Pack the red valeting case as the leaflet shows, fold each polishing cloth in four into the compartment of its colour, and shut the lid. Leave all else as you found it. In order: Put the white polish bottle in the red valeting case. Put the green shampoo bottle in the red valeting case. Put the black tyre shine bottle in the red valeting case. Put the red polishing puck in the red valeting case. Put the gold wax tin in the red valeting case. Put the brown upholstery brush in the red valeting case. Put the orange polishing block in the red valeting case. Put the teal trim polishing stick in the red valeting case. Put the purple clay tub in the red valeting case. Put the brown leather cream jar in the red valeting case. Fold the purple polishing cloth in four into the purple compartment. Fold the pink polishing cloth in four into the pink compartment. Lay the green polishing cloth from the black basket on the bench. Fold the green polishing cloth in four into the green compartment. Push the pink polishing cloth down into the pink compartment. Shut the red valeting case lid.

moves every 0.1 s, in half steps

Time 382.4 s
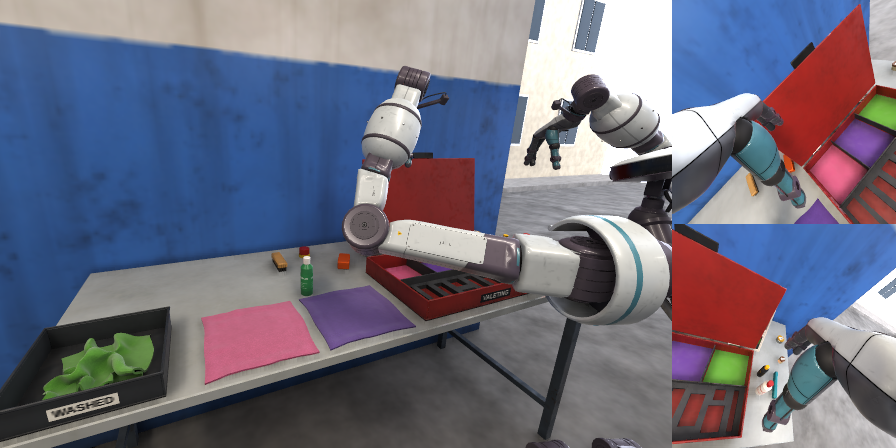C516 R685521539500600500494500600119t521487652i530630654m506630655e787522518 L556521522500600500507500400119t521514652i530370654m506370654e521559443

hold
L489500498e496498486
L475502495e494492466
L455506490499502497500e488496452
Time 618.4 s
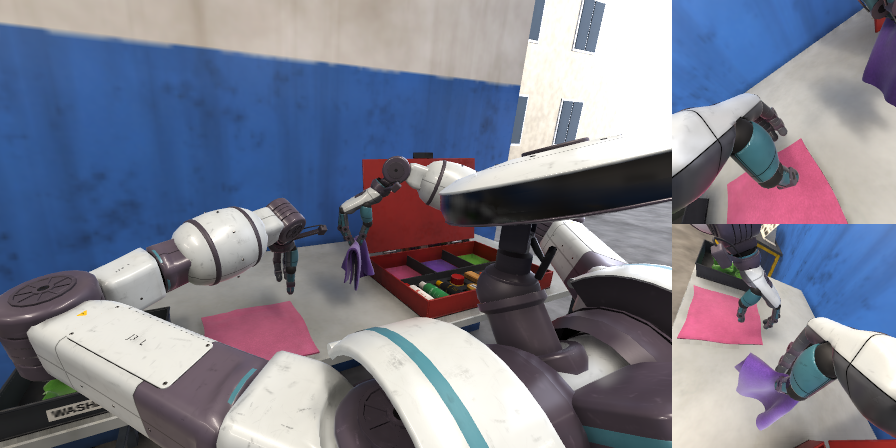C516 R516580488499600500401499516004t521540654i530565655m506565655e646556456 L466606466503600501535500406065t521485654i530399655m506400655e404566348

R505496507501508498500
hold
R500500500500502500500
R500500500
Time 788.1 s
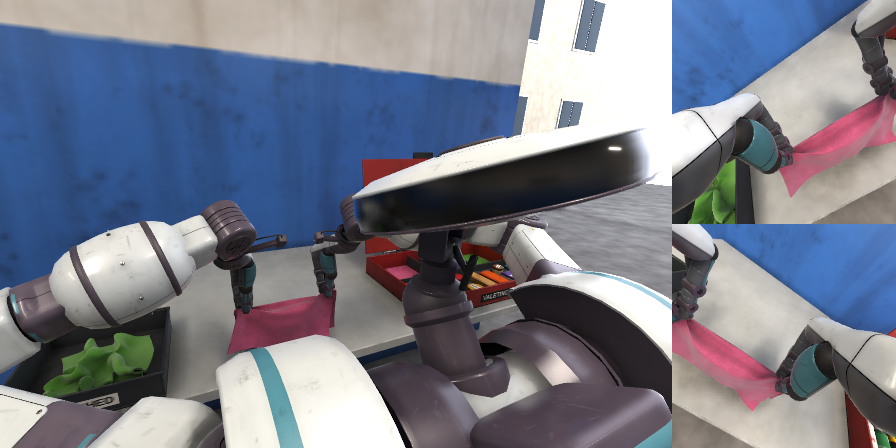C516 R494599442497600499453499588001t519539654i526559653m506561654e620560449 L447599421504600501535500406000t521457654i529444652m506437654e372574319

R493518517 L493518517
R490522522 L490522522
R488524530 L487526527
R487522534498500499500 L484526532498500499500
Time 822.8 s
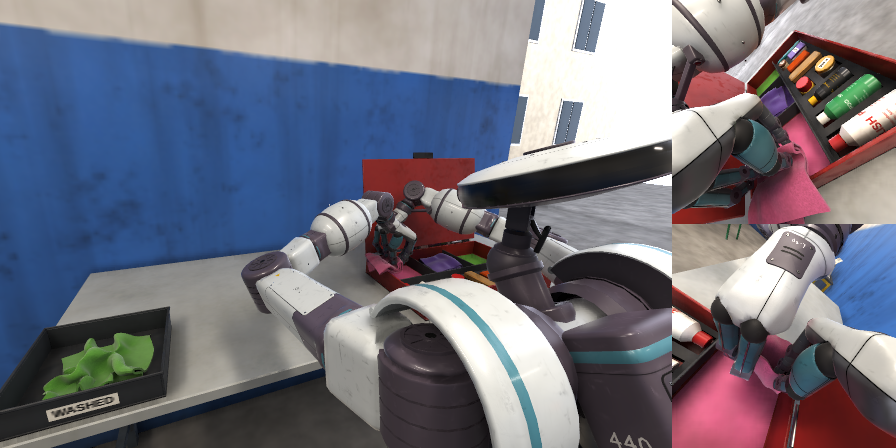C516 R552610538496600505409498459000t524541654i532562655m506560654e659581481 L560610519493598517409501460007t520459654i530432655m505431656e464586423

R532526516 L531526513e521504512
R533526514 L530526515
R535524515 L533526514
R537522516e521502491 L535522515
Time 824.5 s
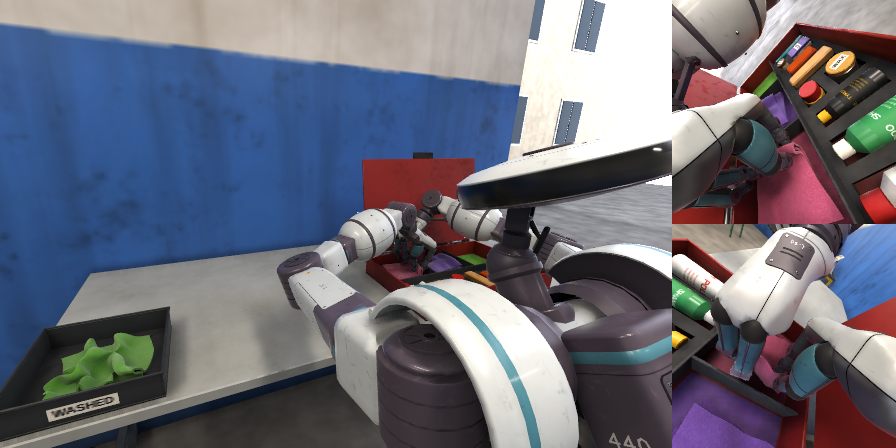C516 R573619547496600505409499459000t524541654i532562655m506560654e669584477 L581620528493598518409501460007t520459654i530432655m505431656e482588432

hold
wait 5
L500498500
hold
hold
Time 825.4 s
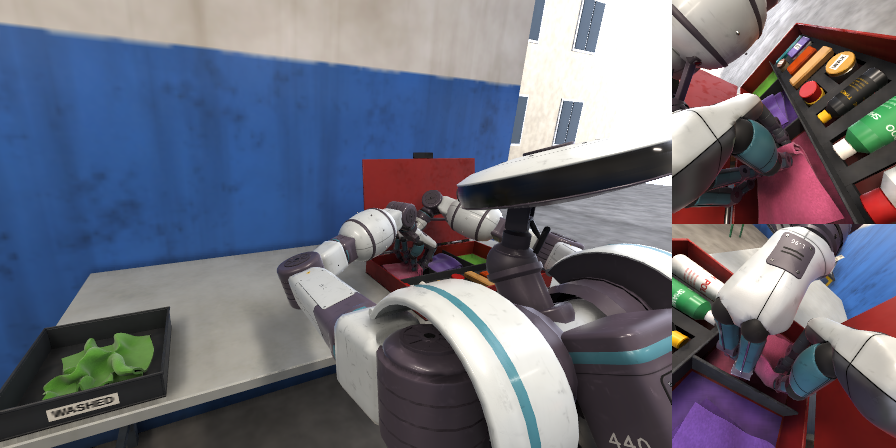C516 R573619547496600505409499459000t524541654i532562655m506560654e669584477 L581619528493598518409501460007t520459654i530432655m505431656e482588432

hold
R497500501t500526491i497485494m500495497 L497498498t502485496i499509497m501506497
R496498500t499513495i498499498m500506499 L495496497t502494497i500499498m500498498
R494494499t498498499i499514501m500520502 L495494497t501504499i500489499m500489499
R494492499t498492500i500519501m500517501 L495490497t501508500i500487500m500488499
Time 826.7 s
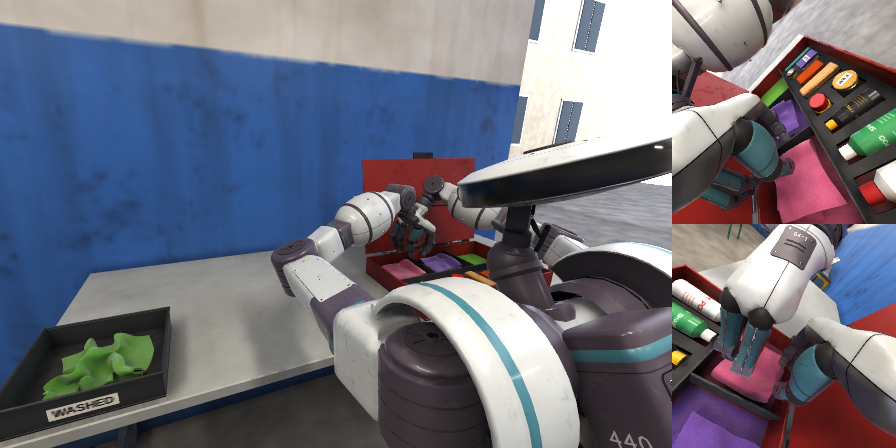C516 R572603546496600506408499461031t521532653i530583655m506583654e668578478 L577602525493598518410502457030t521467653i530417655m506417654e479580432

R502426473500516500500 L462436462499478497500
R495436456499524502500 L447450451498470496500
R492444442497530501500e551478479 L438460444498466496500
R489452434497530501500 L434466439498466496500e424482456
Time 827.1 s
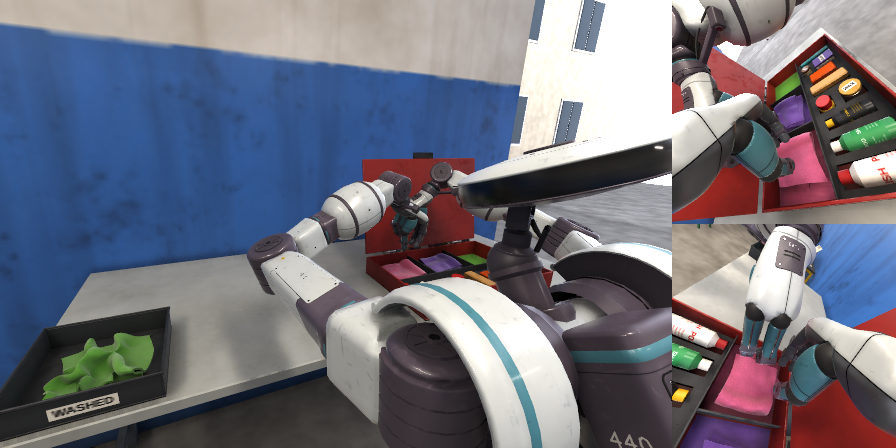C516 R571589536497600506402499478031t521532653i530583655m506583654e676573475 L566592514492598516422504438030t521467653i530417655m506417654e467575426

R488464436497530501500 L430472437498468496500e425482450
R487472442497530501500 L428476436498470496500e429486448
R487478451499530502500 L427480438498470496500e431490447
R488484456499530502500 L425484438495470497500e436492447
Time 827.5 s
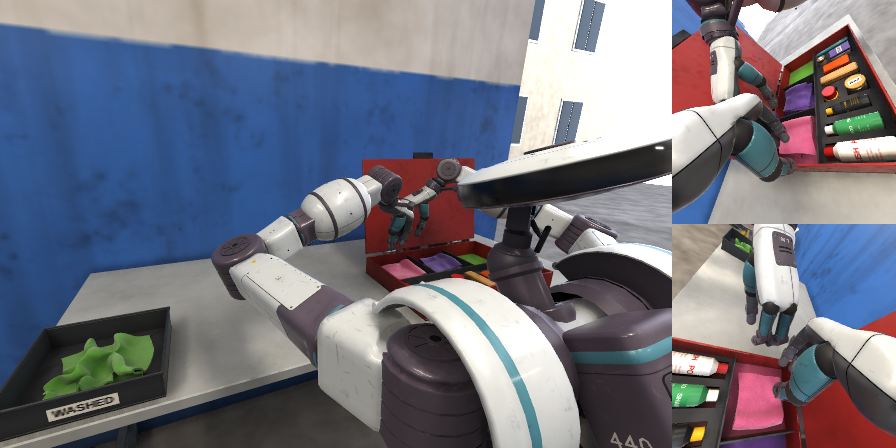C516 R569584524498600506400498501031t521532653i530583655m506583654e684570471 L551587501492599513438506422030t521467653i530417655m506417654e451572415

R489482459497530501500 L425482438495470497500e440488445
R487482458497530501500 L425480438497470498500e443486442
R485486457497530501500 L425480438498470496500e444488440
R485486457499530502500 L426480439496470495500e447488440
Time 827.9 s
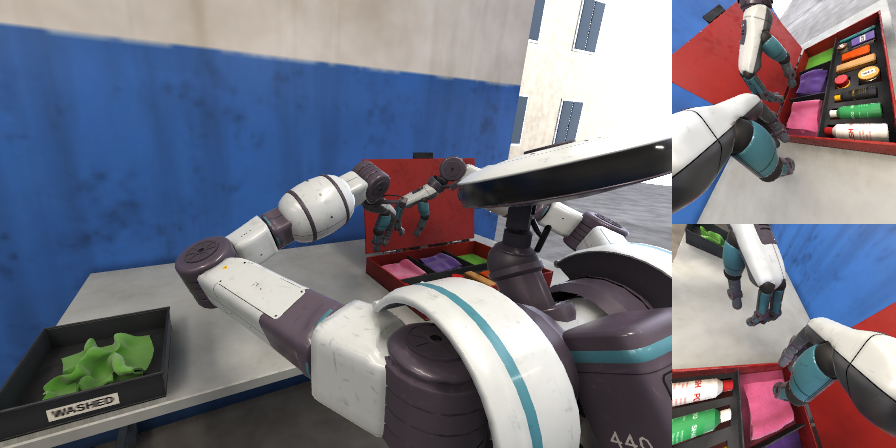C516 R566580515499600504403498523031t521532653i530583655m506583654e688567468 L535583487493599510457506410030t521467653i530417655m506417654e438570402

R484488459499530502500 L426482439495470497500e450488439
R484484459499530502500 L425480441497472498500e453484436
R484486459497530501500 L424482440497472498500
R483488458497530501500 L422484439497470498500
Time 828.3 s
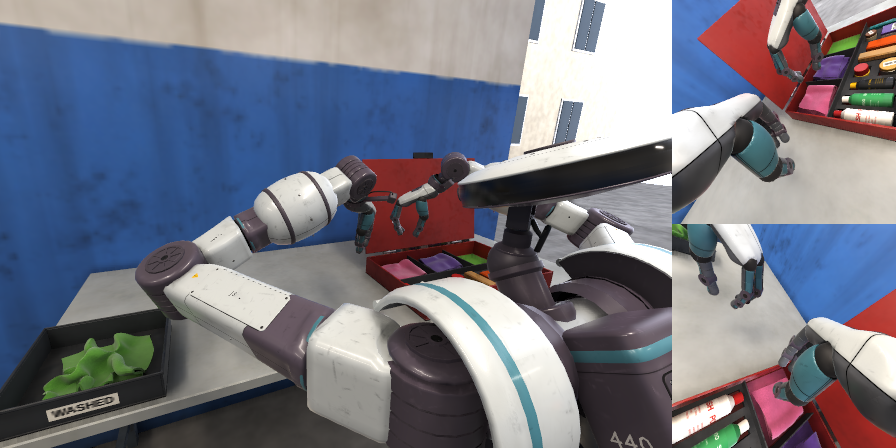C516 R563577506499600503411498545031t521532653i530583655m506583654e690564467 L519579474494600507477506403030t521467653i530417655m506417654e427568388

R481488457498528499500 L422486439497470498500
R481488457500528500500 L421486441497472498500e459488423
R481490457500530500500 L418486442495472497500e461486420
R481490457498530499500 L418486442495472497500e465488420
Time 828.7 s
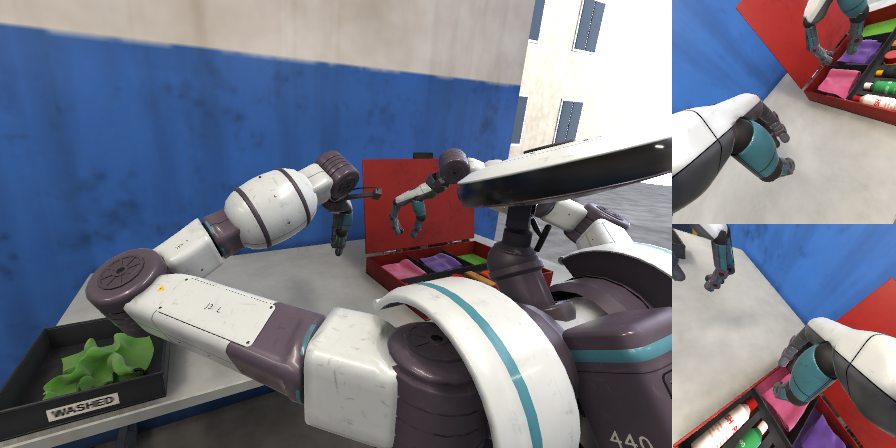C516 R559575499500600503421498561031t521532653i530583655m506583654e688561468 L504576463495600505496505400030t521467653i530417655m506417654e418566371

R478492458497530501500 L420488443497472498500
R477494459497530501500 L421490445498472496500
R478494458498530499500 L418492446498470496500
R477494457498530499500 L419494444497472498500
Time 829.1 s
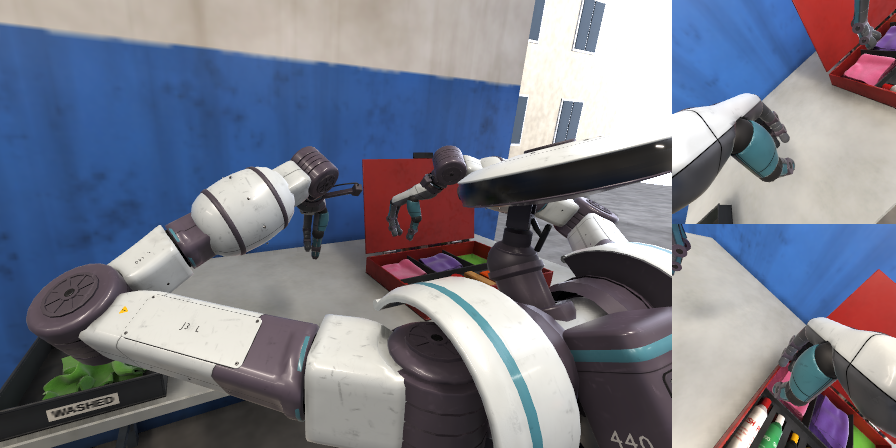C516 R554574488499600501438499579031t521532653i530583655m506583654e681557472 L485574449498600503520503402030t521467653i530417655m506417654e412566354

R477496459498528499500 L422494446497474498500e482492418
R479496465498526499500 L428494452497476498500e487490426
R483498469498522499500 L440494461498480499500e490494437
R486498476501518498500e465478512 L452498468498484499500
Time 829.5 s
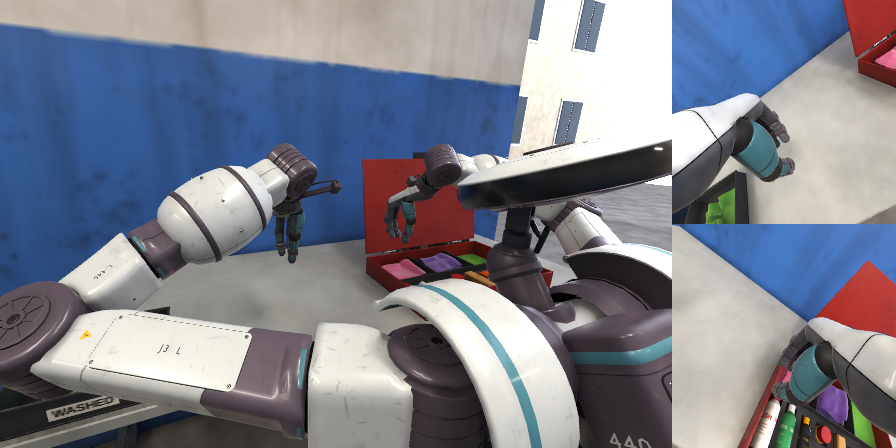C516 R550573481499600500454499589031t521532653i530583655m506583654e673554475 L471573440499600501535501406030t521467653i530417655m506417654e409565337

R488498481501514498500e473478507 L464498475498488499500
R490498485498510499500 L473498482498490499500
R496502491 L487500490
L497500498
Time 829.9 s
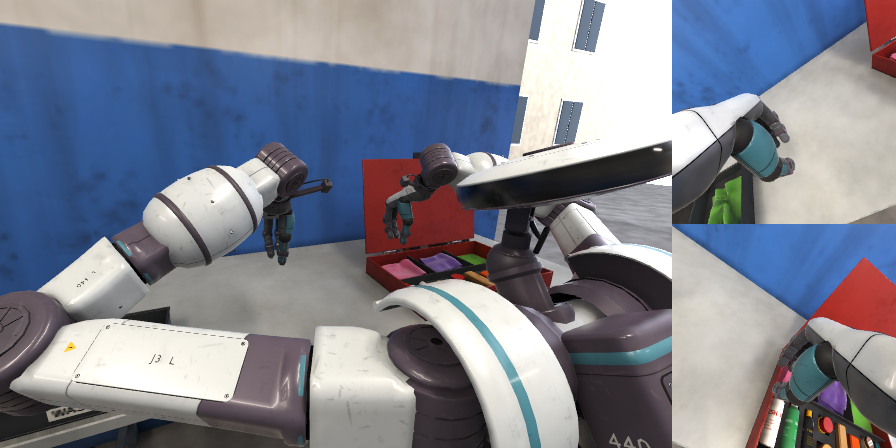C516 R548573478500600500459500591031t521532653i530583655m506583654e668551477 L466573436500600500541500409030t521467653i530417655m506417654e409565331

hold
hold
hold
hold
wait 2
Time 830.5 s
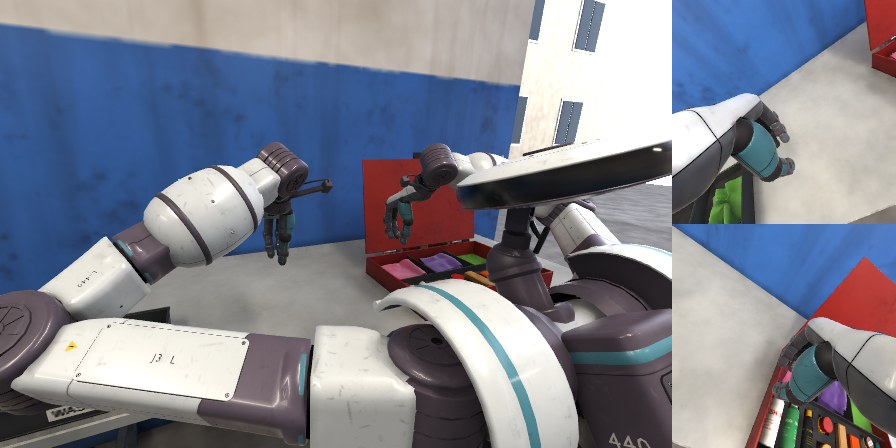C516 R548573478500600500459500591031t521532653i530583655m506583654e668551477 L466573436500600500541500409030t521467653i530417655m506417654e409565331

B500502500
B499504500
B499508500
B499511500
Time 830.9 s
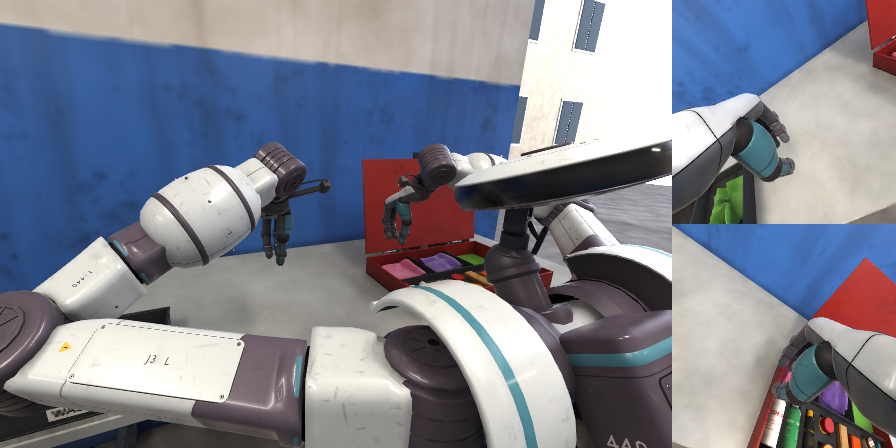C516 R547573477500600500459500591031t521532653i530583655m506583654e667551476 L465573435500600500541500409030t521467653i530417655m506417654e407565330

B498514500
B498517500
L498500499 B498520500
B497523500
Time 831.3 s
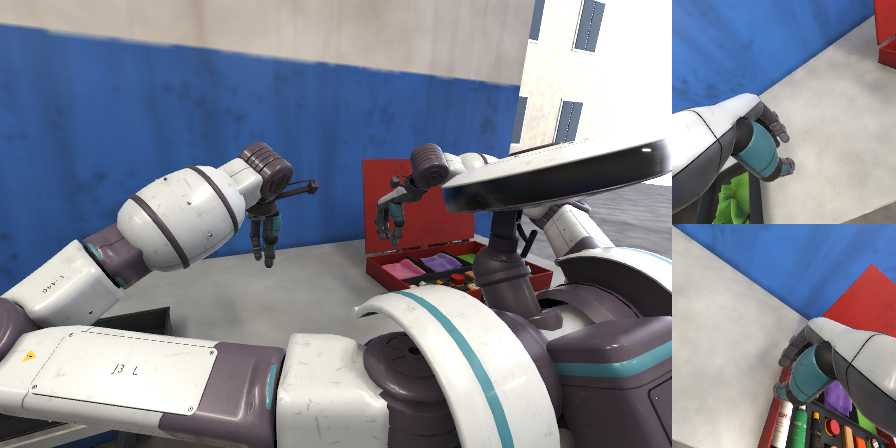C516 R540573473500600500459500591031t521532653i530583655m506583654e661551472 L458573431500600500541500409030t521467653i530417655m506417654e401565327

B497525500
B497527500
B496530500
B496532500
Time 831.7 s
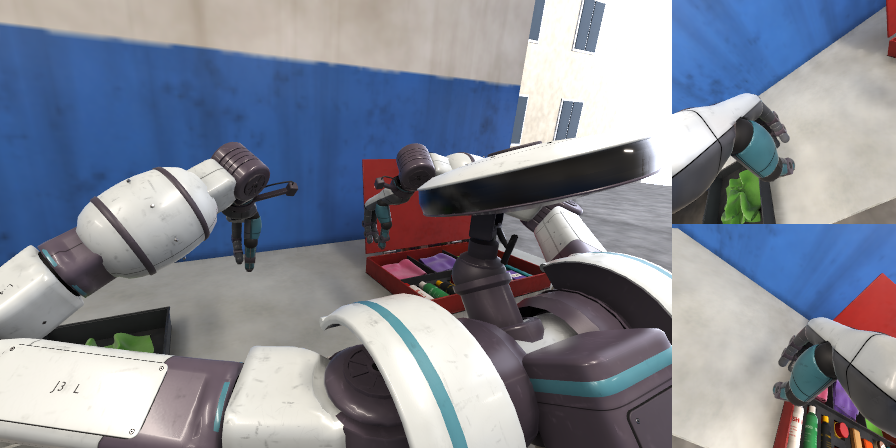C516 R530573467500600500459500591031t521532653i530583655m506583654e651551466 L448573425500600500541500409030t521467653i530417655m506417654e391565320

B496534499
B496535500
B495537500
B495538500
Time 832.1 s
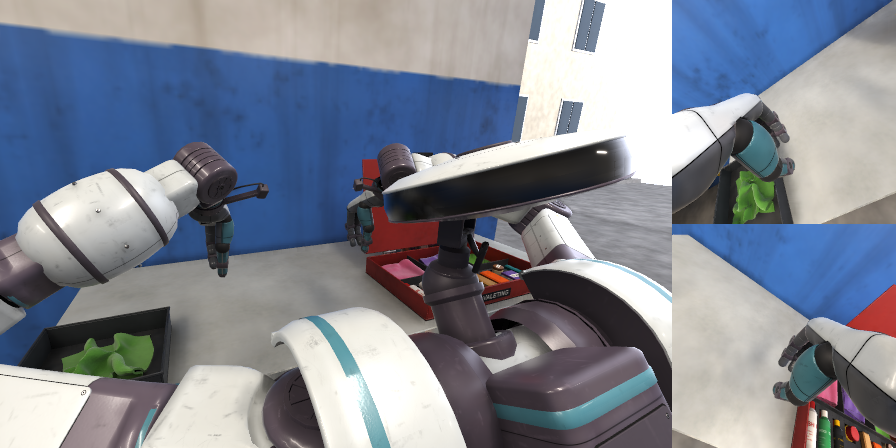C516 R517573459500600500459500591031t521532653i530583655m506583654e638551459 L434573417500600500541500409030t521467653i530417655m506417654e378565313

B495539499
B495540500
B495541500
B495541500
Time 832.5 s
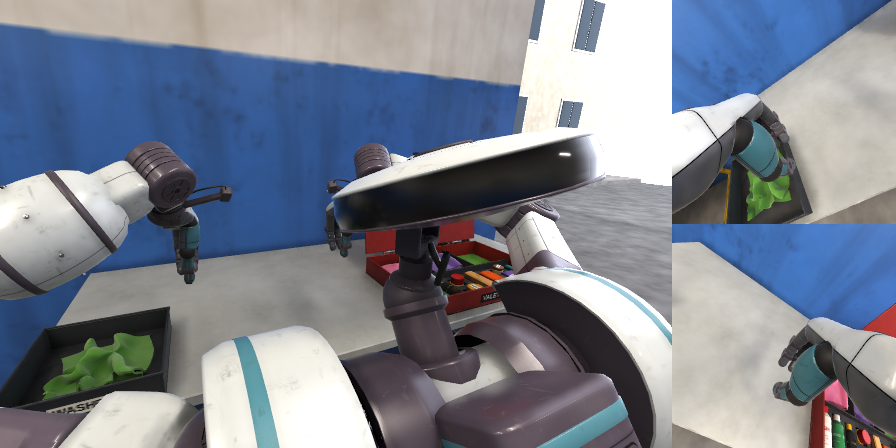C516 R502573450500600500459500591031t521532653i530583655m506583654e624551450 L420573408500600500540500409030t521467653i530417655m506417654e364565304

B495540500
B495540500
B495540500
B495539500
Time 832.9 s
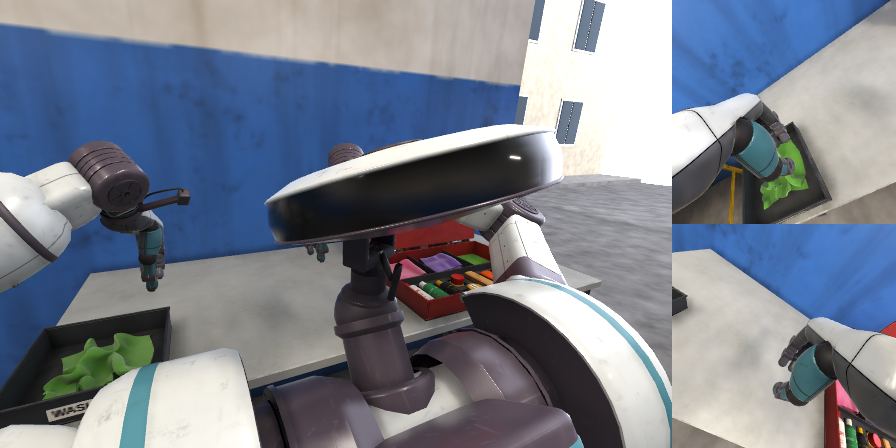C516 R488573441500600500459500591031t521532653i530583655m506583654e609551441 L405573399500600500540500409030t521467653i530417655m506417654e349565295

B496537500
B496536500
B496535500
B496533500
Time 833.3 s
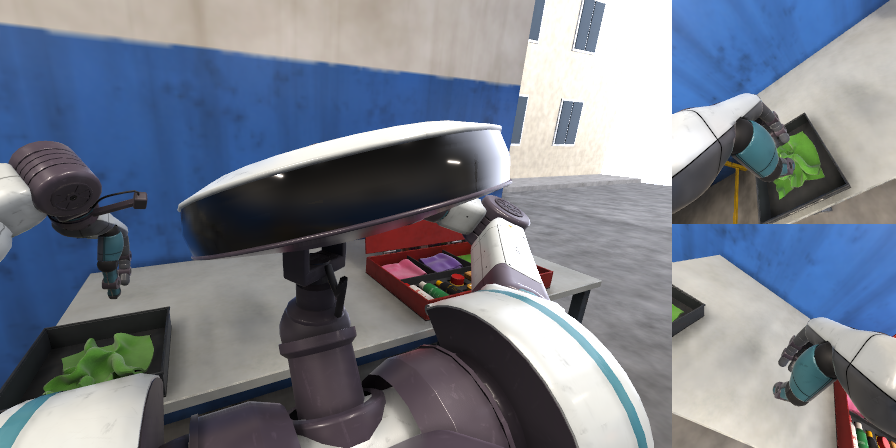C516 R474573434500600500459500591031t521532653i530583655m506583654e596551433 L392573392500600500540500409030t521467653i530417655m506417654e336565287

B496531500
B496529500
B496527499
L502500501 B497524499
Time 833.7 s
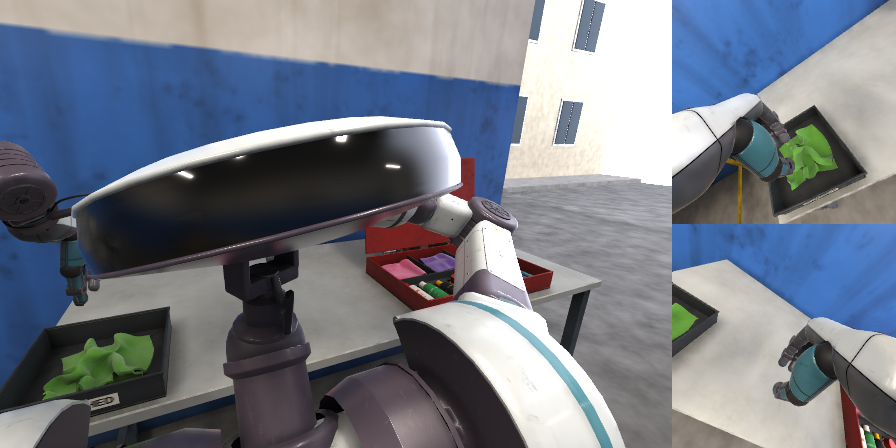C516 R464573427500600500459500591031t521532653i530583655m506583654e585551426 L382573385500600500540500408030t521467653i530417655m506417654e325565281

B498521500
B498518501
B498516500
B498513500
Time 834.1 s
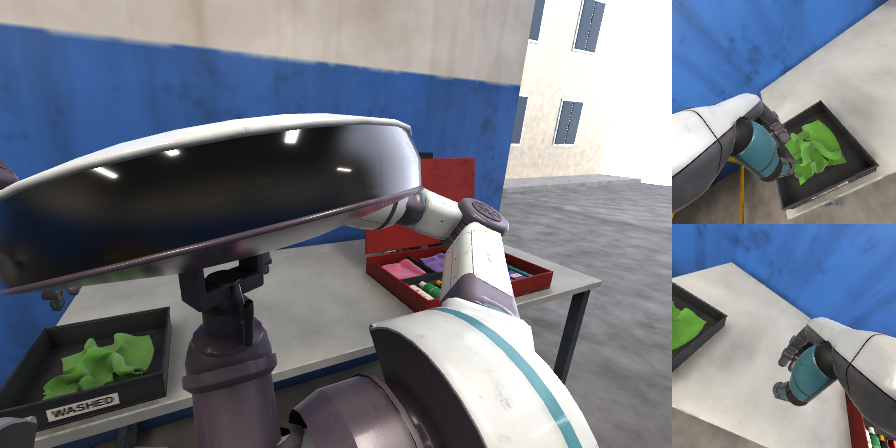C516 R458573424500600500459500591031t521532653i530583655m506583654e578551422 L376573382500600500540500409030t521467653i530417655m506417654e318565277

B499509500
B499506500
hold
hold
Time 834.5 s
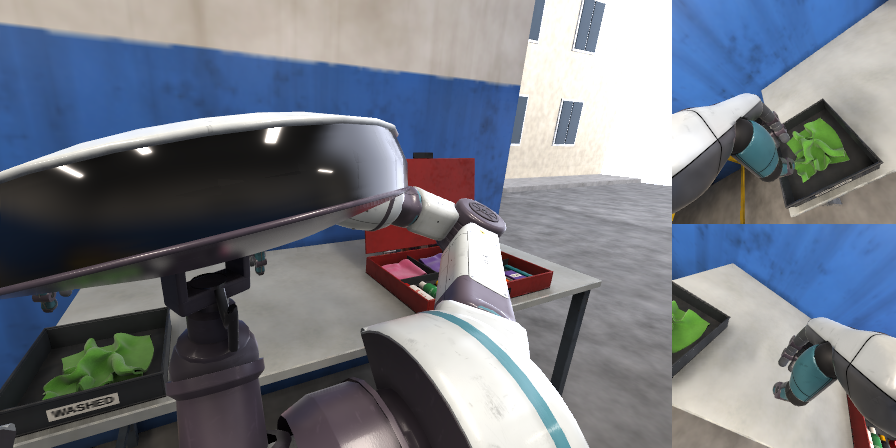C516 R456573422500600500459500591031t521532653i530583655m506583654e576551420 L373573380500600500540500409030t521467653i530417655m506417654e316565275

hold
R486500501500496500500t500498500i500503500m500503500 L493504505t500502500i500497500m500497500
R466500499500490500500t500494500i500506500m500506500 L483508509t500506500i500494500m500494500
R444502498500482500500t500492500i500508500m500508500 L473516515501500498500
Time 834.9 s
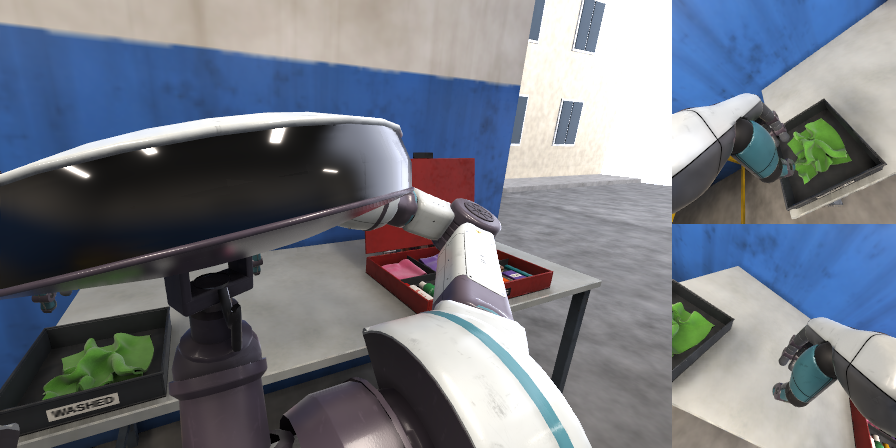C516 R452573422500600500455500589038t521529653i530587655m506587654e573551421 L372574382500600500540500409037t521471653i530413655m506413654e316565275

R429506499499478502500t500493500 L468522519
R419508497499474502500e445506519 L464528523
R411510498500470504500e442508517 L462530526503500499500e501512487
R409514498500468504500e440514516 L462532526
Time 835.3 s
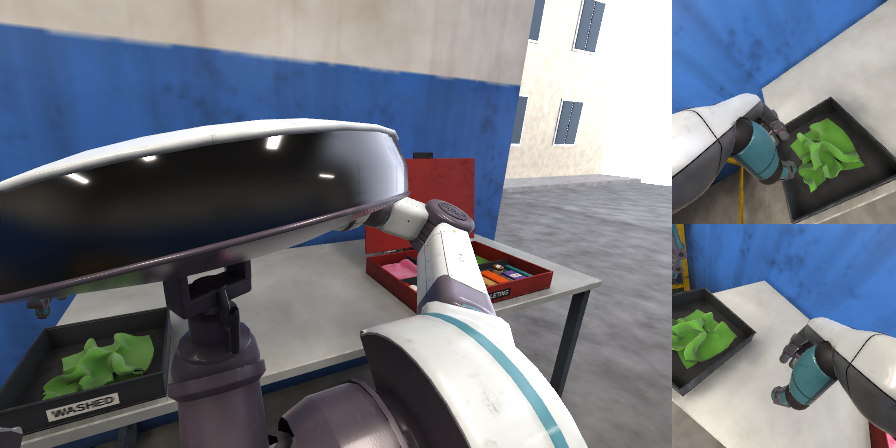C516 R434575422499600499438500578047t521524653i530592655m506592654e561552425 L364580387501600501540500408042t521473653i530411655m506411654e315569273

R409516498500468504500e438518515 L463532527
R410526497500468504500e436524514 L466540527501500498500
R409528498500468504500e437524513 L470540529502498497500
R409528501500468504500 L471540530
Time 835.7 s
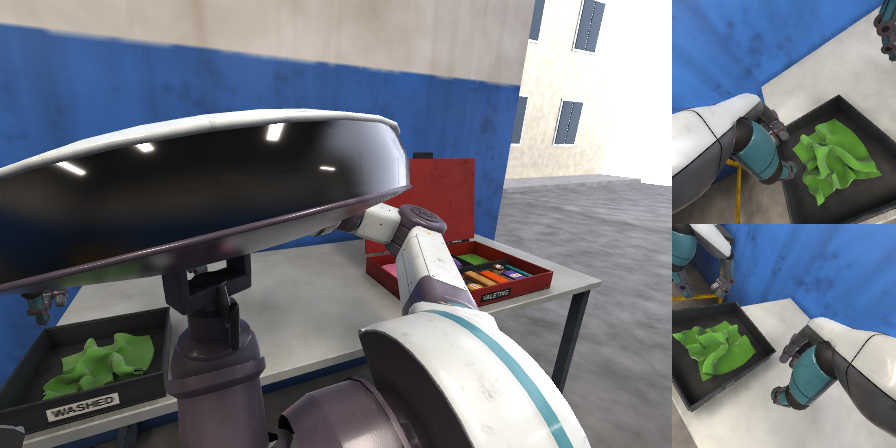C516 R414580421498600498421500562048t521524653i530592655m506592654e547556428 L357588393502600501541500409042t521473653i530411655m506411654e315571271

R412530500500468504500 L475542527503500499500
R413534499500476504500 L480540527
R413536499499482502500 L480542530
R417544501499486502500e432522502 L482544531
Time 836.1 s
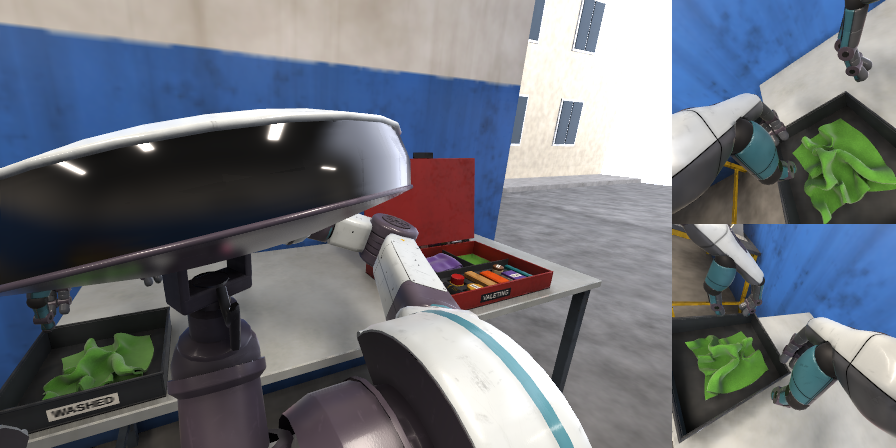C516 R396587421498600497412500547048t521524653i530592655m506592654e532562430 L352596399503600502541501409042t521473653i530411655m506411654e316575272

R420552503501488503500e438524499 L484546532e501514510
R430562501501488503500e448534498 L489548524
R442566501501488503500e458538497 L493548517
R463578500502492501500e475544499 L497554505
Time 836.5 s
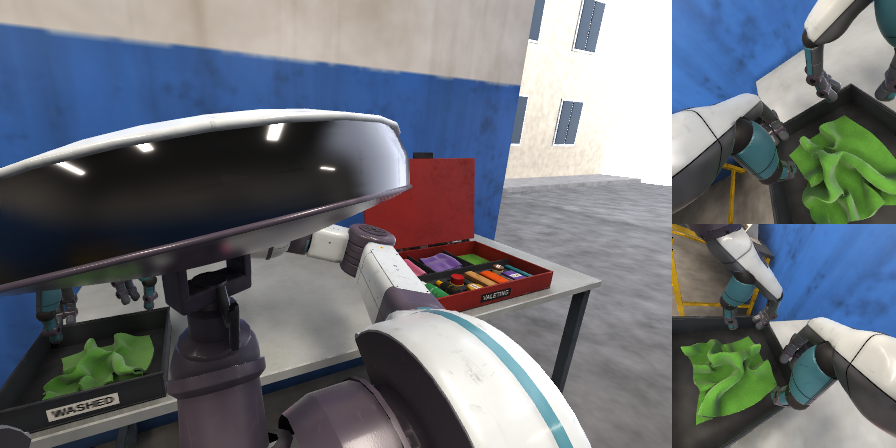C516 R382600421498600497408499540048t521524653i530592655m506592654e520568430 L350607404503600502541501409042t521473653i530411655m506411654e316578274

R477576500e489542498 L499546502
R488568500e498540499 L500542500
R494554499e501532498 L502532501
R497544498499500502500e503526499 L503528499
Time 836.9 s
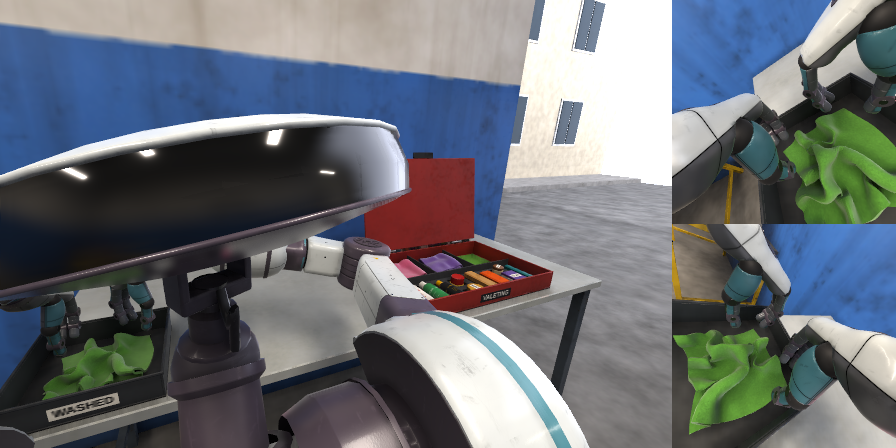C516 R380614421498600497408499539048t521524653i530592655m506592654e518576429 L350615404503600502541501409042t521473653i530411655m506411654e316581273

R497532501 L500518500
R500518500
R500506500 L500502500
hold
hold
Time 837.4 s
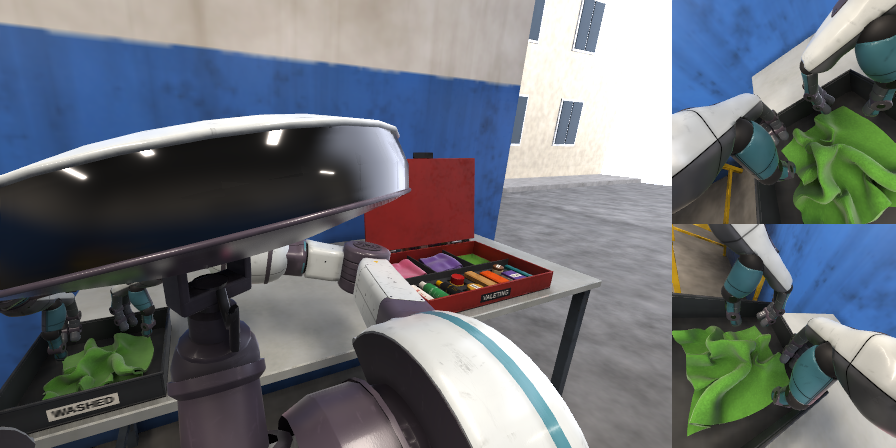C516 R379617421497600497408499539048t521524653i530592655m506592654e519578429 L350617404503600502541501409042t521473653i530411655m506411654e316582272

hold
R501508498 L502508501
R499520497 L503520499
R499532497 L503532499
R498538499 L501538498
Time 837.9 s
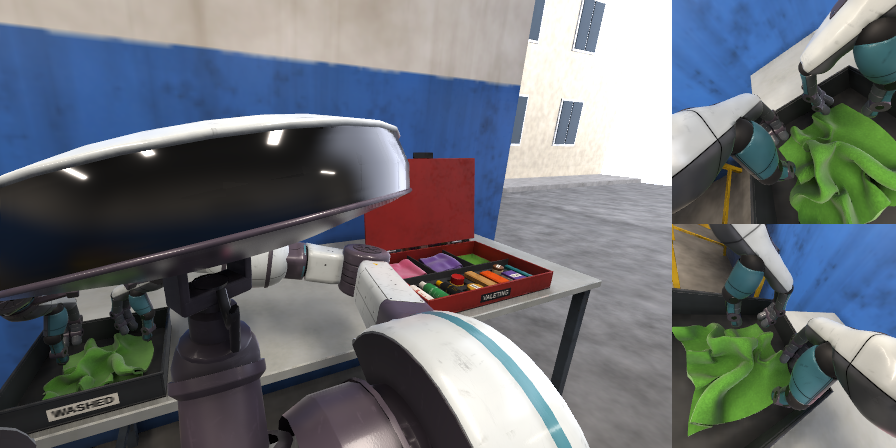C516 R379620421497600497408499539048t521524653i530592655m506592654e519580429 L351621404503600502541501409042t521473653i530411655m506411654e316583272

R498534499 L500534500
R500524500 L500524500
R500512500 L503514499
hold
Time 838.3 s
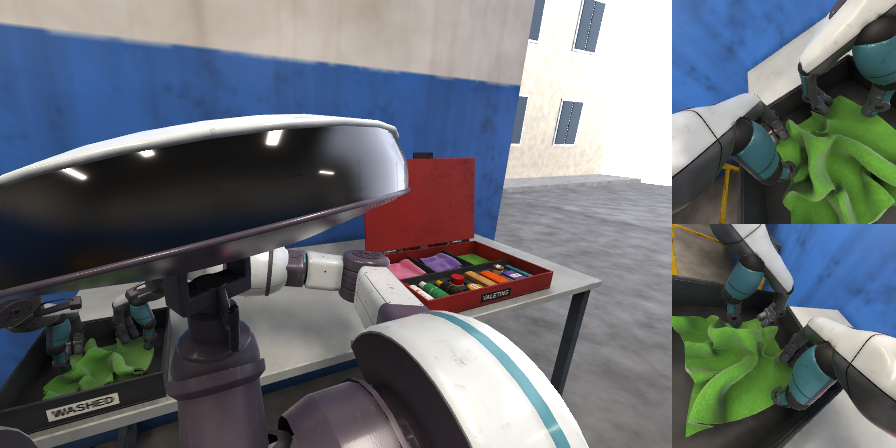C516 R379626421497600497408499539048t521524653i530592655m506592654e519584429 L351626404503600502541501409042t521473653i530411655m506411654e316585271

L500500500
Le499492497
Lt501500500
hold
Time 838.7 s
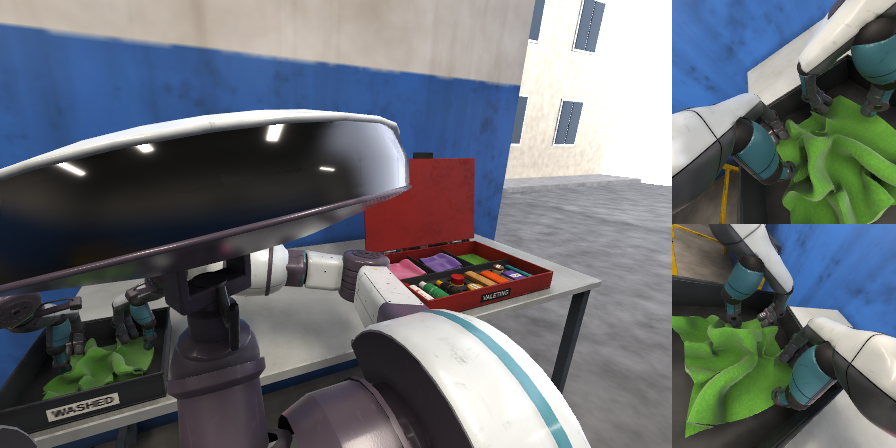C516 R379626421497600497408498539048t521524653i530592655m506592654e519583428 L351626404503600502541501409042t521473653i530411655m506411654e316584271

hold
R500502500 L500502500
R500506500 L500506500
R500510500 L500510500
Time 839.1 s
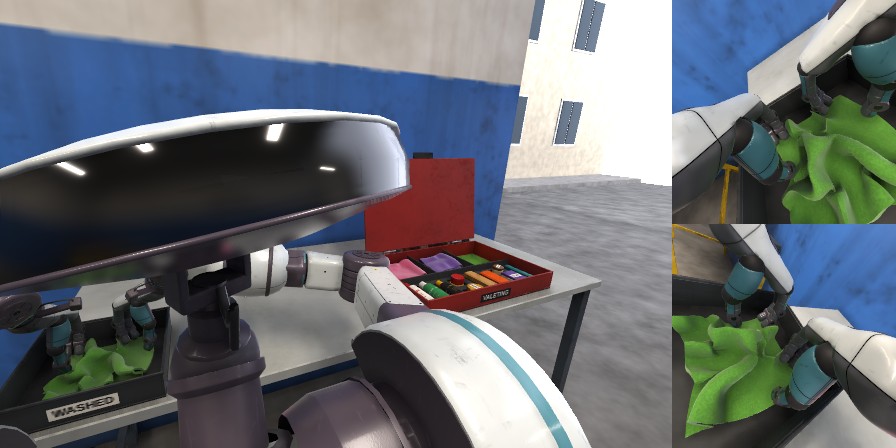C516 R379626421497600497408499539048t521524653i530592655m506592654e519584428 L351626404503600502541501409042t521473653i530411655m506411654e316584271

R500510500 L500510500t501501500
R500510500
L499504502
R499508502
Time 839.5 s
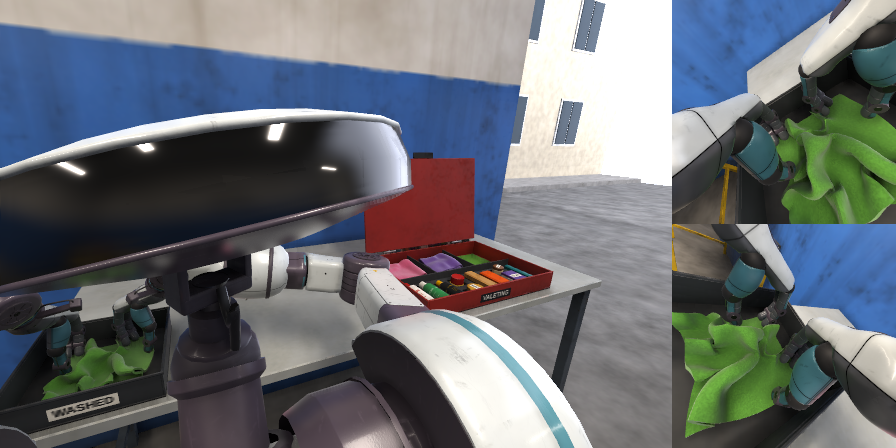C516 R379627421497600497408498539048t521524653i530592655m506592654e519585428 L351627403503600502541501409042t521473653i530411655m506411654e316584271

hold
R500506500i500501500 L500506500t501500501
Rm500501501
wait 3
Rt500503500i500497500m500497500 Lt500496500i500503500m500503500
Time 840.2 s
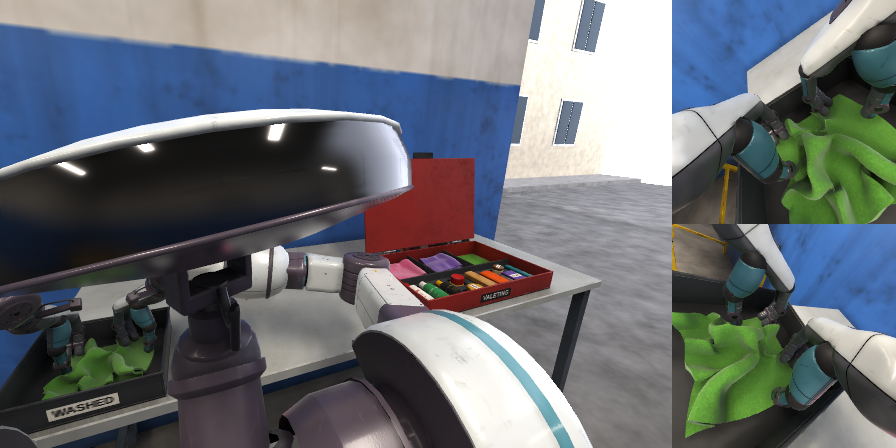C516 R379628421497600497408498539048t521524653i530592655m506592655e519585428 L351627403503600502541501409042t521473654i530411655m506411654e316584271

Rt500505500i500495500m500495500 Lt500494500i500505500m500505500
L499504502
Rt500505500i500494500m500494500 Lt500493499i500505500m500505500
Rt500505500i500494500m500494500 Lt500494499i500505500m500505500
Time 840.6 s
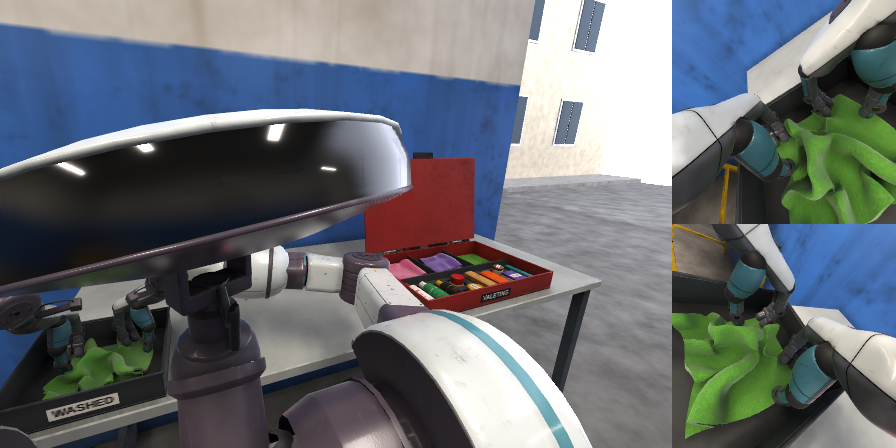C516 R379627421497600497408498539042t521526653i530587655m506589655e519585428 L351627403503600502541501409031t521468653i530417655m506417654e316584271

Rt500505500i500494500m500499500 Lt500495500i500505500m500505500
R502506501t500505500i500493500 L500504500i500505500m500505500
Rt500506500i500493500m500500499 Lt500496500i500505500m500505500
Ri500493499 L499504502t500494500i500505500m500505500
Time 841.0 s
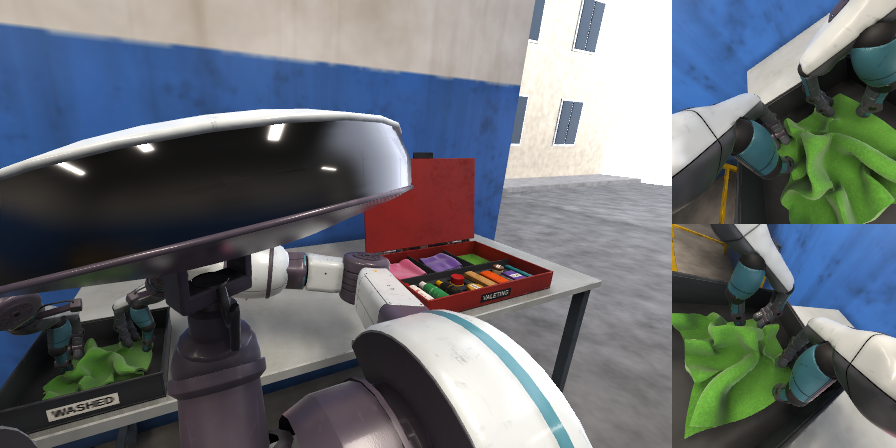C516 R379627421497600497408498539035t521530654i530581655m506590655e519585428 L351627403503600502541501409022t521465654i530423655m506423655e316584271

Rt500506499i500492499 Lt500494500i500505500m500505500
Rt500507499i500492499 L499506502t500493500i500505500m500505500
Lt500494500i500506500m500505500
Ri500494500 Lt500492499i500506500m500506500
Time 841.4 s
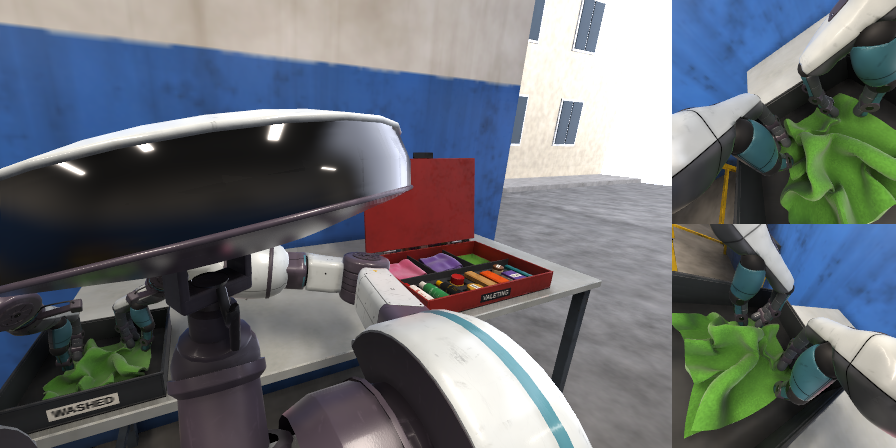C516 R379627421497600497408498539026t521535653i530574655m506590654e519585428 L351627404503600502541501409011t521459654i530428655m506428655e316584271

Rt500505500i500494500 Lt500491499i500507500m500506500
Ri500494500 Lt500492499i500507499m500506499
R500506500t500505500i500492499 Lt500493499i500508499m500507499
Rt500506500i500492499 L500506500t500493499i500508498m500507499
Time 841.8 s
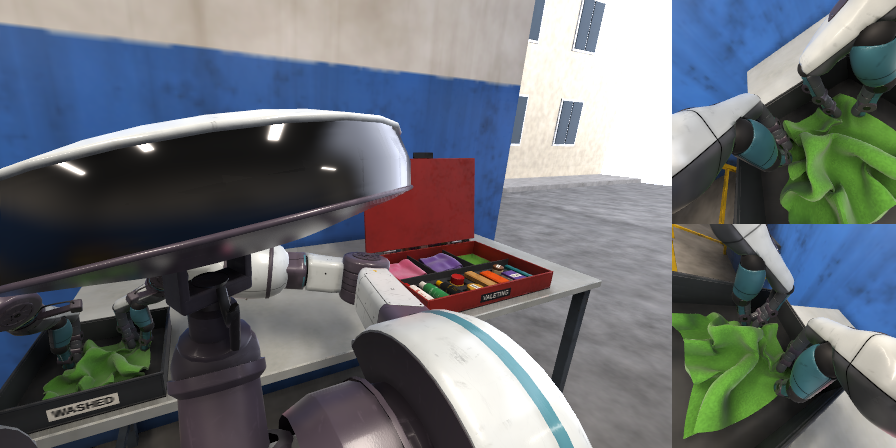C516 R379627421497600497408498539021t521537654i530569656m506589654e519585428 L351627404502600503541501409000t521454654i530434655m505433655e316584271

Rt500506500i500491499 Lt500498499i500506499
Rt500507499i500497499 Lt501493498m501503498
Rt500508499 Lt501487496i499507498m501505497
Rt500508499 Lt502481494i499509496m501507496
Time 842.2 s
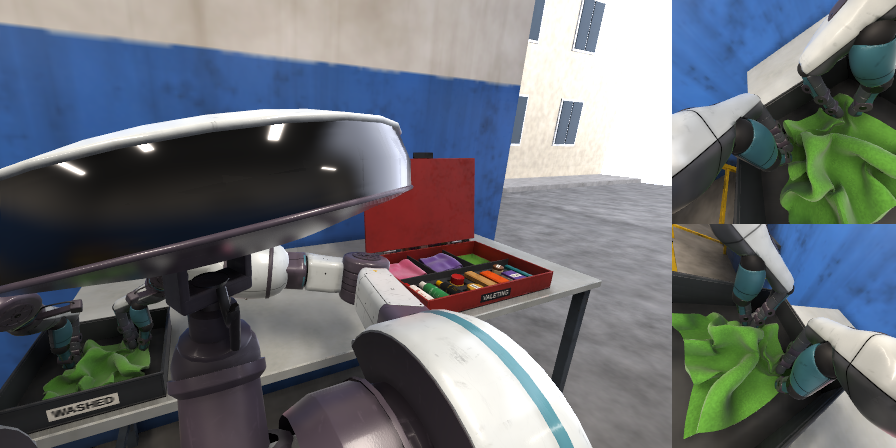C516 R379627421497600497408498539015t521543654i530567655m506589654e519585428 L351627404502600503541501409000t521452654i530440654m506434655e316584271

L500504500
Rt500506499
Rt500506499
hold
hold
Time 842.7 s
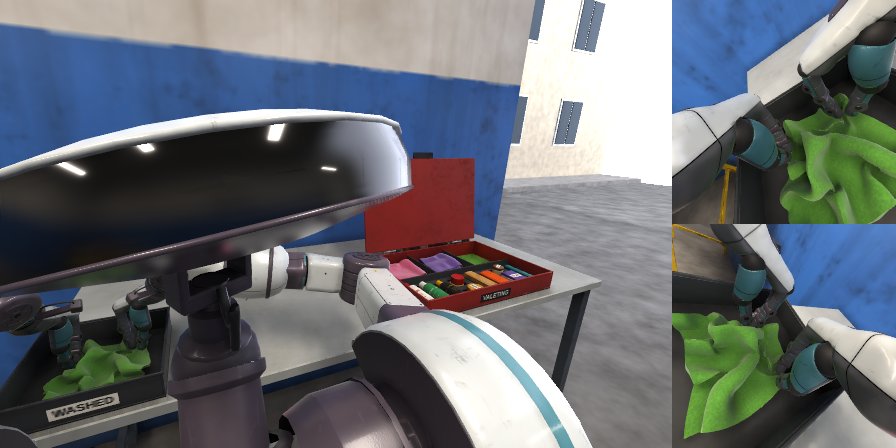C516 R379627421497600497408498539011t521547654i530567655m506589654e519585428 L351627404502600503541501409000t520451653i530439654m506434655e316584271

Rt500502499i500496499 L499500502t502484495
Rt501511496i500490496m500496499 L499494502t502492497i500500499m500500498
Rt502520492i499484494m500493498 L499488502t501510500i500483502m500488500
R500504500t503526490i499481492m500492498 L500484500t501525500i500472501m500481500
